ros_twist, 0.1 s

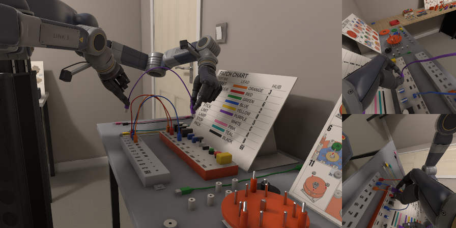R 319 -34 174, 49 29 -82, -50 87 0, 3, tips 15 33 124, 16 57 126, 7 45 63, -10 43 56, -22 42 51. L 537 -5 160, -38 -21 -90, -49 87 0, 1, tips 15 -36 124, 16 -60 125, 7 -45 62, -10 -42 56, -22 -42 51. Base. Camera 590 -811 316, -15 96 -22, 99 16 0

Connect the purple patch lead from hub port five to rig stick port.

right_twist: {linear: {x: 0.045, y: -0.031, z: -0.090}, angular: {x: 0.19, y: -0.32, z: 0.01}}
right_gripper: {position: 0.000}
right_thumb: {thumb_x: 0.000, thumb_y: 0.000, thumb_z: 0.000}
right_index: {index_x: 0.000, index_y: 0.000, index_z: 0.000}
right_middle: {middle_x: 0.000, middle_y: 0.000, middle_z: 0.000}
right_ring: {ring_x: 0.000, ring_y: 0.000, ring_z: 0.000}
right_little: {little_x: 0.000, little_y: 0.000, little_z: 0.000}
left_twist: {linear: {x: -0.017, y: -0.066, z: -0.157}, angular: {x: -0.20, y: 0.34, z: 0.03}}
left_gripper: {position: 0.000}
left_thumb: {thumb_x: 0.000, thumb_y: 0.000, thumb_z: 0.000}
left_index: {index_x: 0.000, index_y: 0.000, index_z: 0.000}
left_middle: {middle_x: 0.000, middle_y: 0.000, middle_z: 0.000}
left_ring: {ring_x: 0.000, ring_y: 0.000, ring_z: 0.000}
left_little: {little_x: 0.000, little_y: 0.000, little_z: 0.000}
cmd_vel: {linear: {x: 0.000, y: 0.000}, angular: {z: 0.00}}
